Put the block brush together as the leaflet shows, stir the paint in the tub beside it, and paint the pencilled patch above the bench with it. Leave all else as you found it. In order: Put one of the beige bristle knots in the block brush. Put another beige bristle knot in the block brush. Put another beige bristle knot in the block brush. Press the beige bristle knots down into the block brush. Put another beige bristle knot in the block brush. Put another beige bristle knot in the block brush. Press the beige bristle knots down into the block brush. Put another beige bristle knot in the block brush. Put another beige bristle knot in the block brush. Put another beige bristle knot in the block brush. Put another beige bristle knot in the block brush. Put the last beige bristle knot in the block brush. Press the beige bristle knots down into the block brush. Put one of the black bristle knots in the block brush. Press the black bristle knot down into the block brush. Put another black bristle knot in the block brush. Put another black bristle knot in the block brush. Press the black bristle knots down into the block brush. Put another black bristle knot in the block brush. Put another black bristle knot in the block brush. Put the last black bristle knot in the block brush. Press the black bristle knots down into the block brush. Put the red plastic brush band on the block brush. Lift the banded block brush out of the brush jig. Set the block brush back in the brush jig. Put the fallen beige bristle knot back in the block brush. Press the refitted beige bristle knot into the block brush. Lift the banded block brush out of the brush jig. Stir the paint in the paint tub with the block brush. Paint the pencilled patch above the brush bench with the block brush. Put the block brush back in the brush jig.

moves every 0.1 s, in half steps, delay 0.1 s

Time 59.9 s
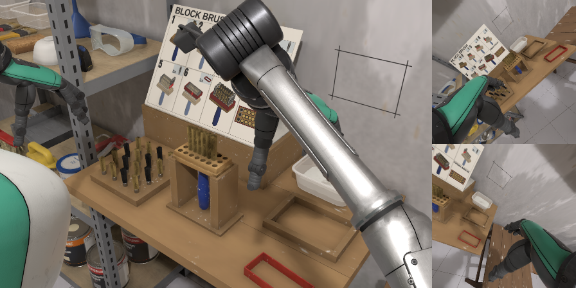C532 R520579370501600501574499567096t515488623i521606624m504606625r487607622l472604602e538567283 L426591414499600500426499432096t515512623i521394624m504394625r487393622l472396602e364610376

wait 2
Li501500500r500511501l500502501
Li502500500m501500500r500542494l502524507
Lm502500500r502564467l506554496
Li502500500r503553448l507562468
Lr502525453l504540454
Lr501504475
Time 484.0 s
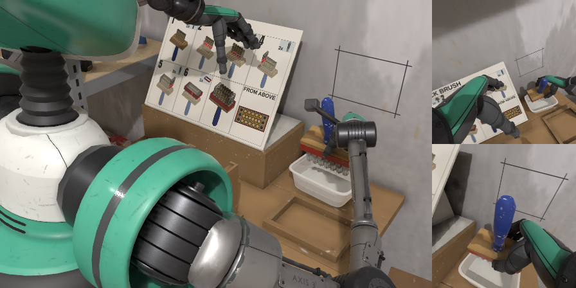C532 R567633470484585550560468573054t517509625i521578625m504579625r488579621l472578609e546625348 L510582476538592492438519424096t515512623i521396625m504394626r488393622l472395602e399574484

R498484498
R500492498502500498500
hold
hold
hold
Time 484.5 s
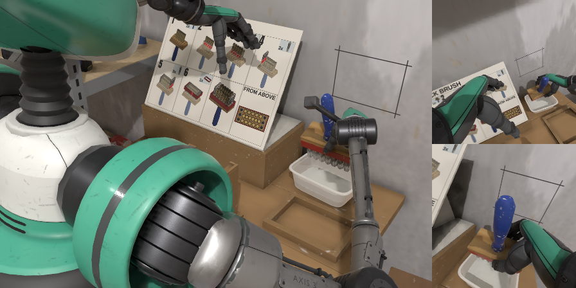C532 R567631470485584552559466573054t517509625i521578625m504579625r488579621l472578609e546625348 L510582476538592492438519424096t515512623i521396625m504394626r488393622l472395602e399574484

hold
hold
hold
hold
R497488496506500497500
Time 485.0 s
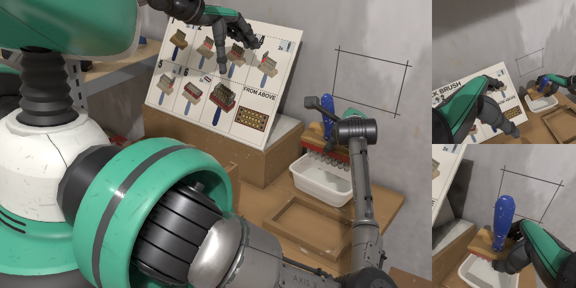C532 R567631470485584552559466573054t517509625i521578625m504579625r488579621l472578609e546625348 L510582476538592492438519424096t515512623i521396625m504394626r488393622l472395602e399574484

R495476493513500492500
R493470491517500488500
R491470491518498485500
R491468491518498485500
R493464491520500485500
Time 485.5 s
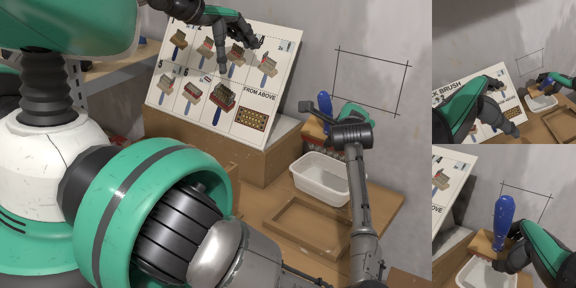C532 R566624469494577563554450567054t517509625i521578625m504579625r488579621l472578609e545627342 L510582476538592492438519424096t515512623i521396625m504394626r488393622l472395602e399574484

R495466493522500483500
R497466494524498483500
R498468498524498483500
R500468500524500481500
R500470502524500481500
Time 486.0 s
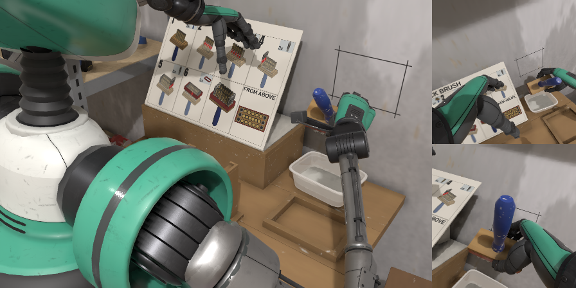C532 R565616468503565576545431557054t517509625i521578625m504579625r488579621l472578609e543630339 L510582476538592492438519424096t515512623i521396625m504394626r488393622l472395602e399574484

R504470503524498483500
R507474505524498483500t499529496l500498501
R507478507524500483500
R509482507524500483500
R509482509522498483500r500497500l501500500
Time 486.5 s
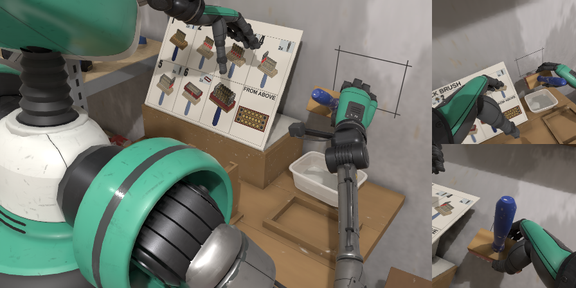C532 R567609470512546588532414540054t516509625i521578625m504578625r488579621l472578610e538635340 L510582476538592492438519424096t515512623i521396625m504394626r488393622l472395602e399574484

R511484509520498485500
R511484511518500485500t500531495i500485498l500501500
R511488511519500487500
R511490511515500490500
R507494505509500493500
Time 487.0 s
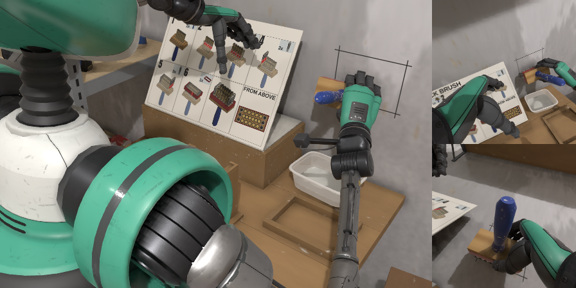C532 R571605473516527595519405524054t515509625i521578626m504578625r488579621l472579610e536637345 L510582476538592492438519424096t515512623i521396625m504394626r488393622l472395602e399574484

R502496502504500497500
Rt501530495
hold
R498498498
hold
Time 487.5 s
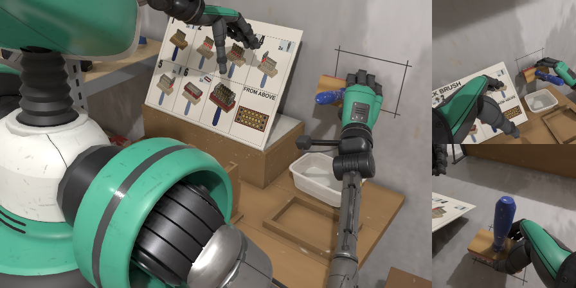C532 R571604474517525595518404523054t515509625i521578626m504578625r488579621l472579610e536637346 L510582476538592492438519424096t515512623i521396625m504394626r488393622l472395602e399574484

hold
Rt502529496
hold
hold
hold
